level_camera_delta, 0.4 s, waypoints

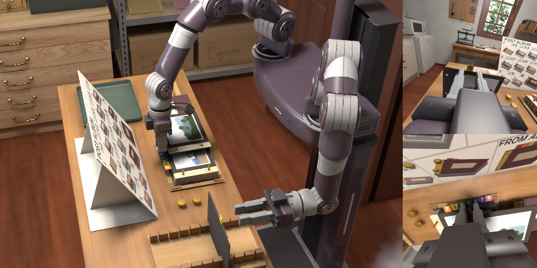R -104 1194 1417, 0 100 0, -27 0 96, 18. L 119 1111 1048, -97 1 -26, -26 -1 97, 28. Base. Camera 2129, 1 63 78, 100 -2 0

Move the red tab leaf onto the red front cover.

R465508643501500500492 L500500500500500500500 B500500500
